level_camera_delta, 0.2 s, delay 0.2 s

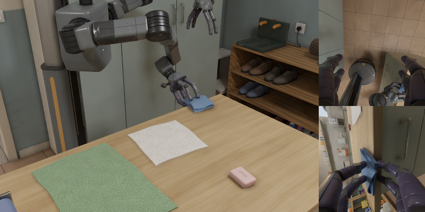R 156 746 1490, 53 42 -73, -25 91 34, 23, tips 22 -22 176, 22 20 176, -22 23 176, -22 -24 176. L 241 501 1927, 0 100 0, 66 0 -75, 151, tips 22 88 176, 22 -88 176, -22 -88 176, -22 88 176. Camera 759, 0 46 89, 100 1 0

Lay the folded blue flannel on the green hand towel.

R502461493510501507477t500510499i500490499m500492500r500508500 L500500500
